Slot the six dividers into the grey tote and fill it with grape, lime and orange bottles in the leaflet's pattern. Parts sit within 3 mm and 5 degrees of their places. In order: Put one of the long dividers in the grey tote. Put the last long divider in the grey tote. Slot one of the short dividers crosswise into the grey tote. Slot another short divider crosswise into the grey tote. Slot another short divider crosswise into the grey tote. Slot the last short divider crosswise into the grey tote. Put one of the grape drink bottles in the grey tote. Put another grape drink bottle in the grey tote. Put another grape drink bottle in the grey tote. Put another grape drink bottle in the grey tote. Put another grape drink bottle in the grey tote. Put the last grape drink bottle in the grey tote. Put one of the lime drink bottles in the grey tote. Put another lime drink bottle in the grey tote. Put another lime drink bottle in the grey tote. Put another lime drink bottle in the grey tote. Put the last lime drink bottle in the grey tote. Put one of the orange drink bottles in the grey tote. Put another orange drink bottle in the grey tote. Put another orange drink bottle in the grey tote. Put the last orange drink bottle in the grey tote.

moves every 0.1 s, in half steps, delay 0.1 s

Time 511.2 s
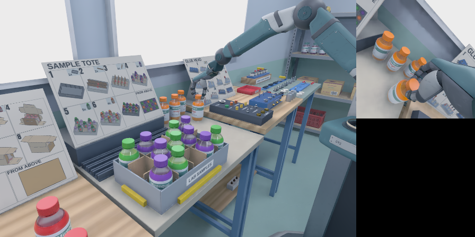C522 R529579522500600500428500570032t515523625i521570626m504570625e608486450

Rt500505499i500494499m500499499
Rt501513497i500489497m500497498
Rt501517496i500488497m500496498
hold
hold
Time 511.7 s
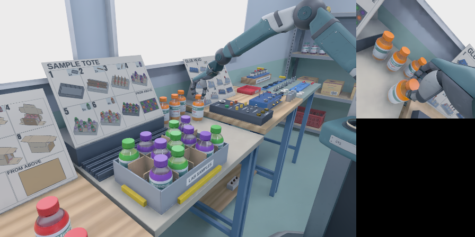C522 R529579522500600500428500570029t515524624i522568625m504568625e608486450

R500496500m501496499
R500494500
R500486500
R501478497t502518495i499488497m500495498
R501464497t502520494i499487496m500494498
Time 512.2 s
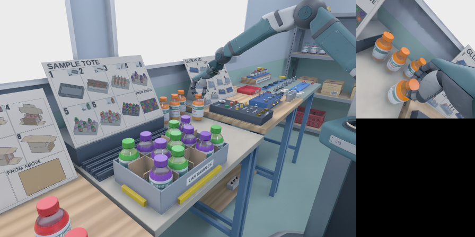C522 R529577522500600500428500570029t515524624i522568625m504568625e609485450

R499450498t503522494i499485496m500493498
R498442494500498500500
R495442485500496500500t503521494
R488446468500494500500
R482452451500492500500
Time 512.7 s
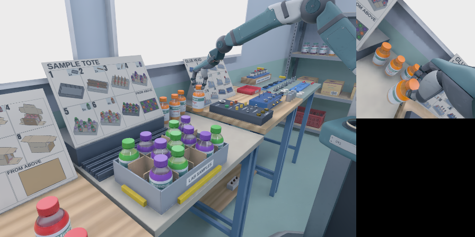C522 R528564519500600500427500568028t515525624i522568626m504568625e612481446

R479454440500490500500
R477456434500488500500
R477458434500488500500
R476458432500488500500
R476460432498488501500
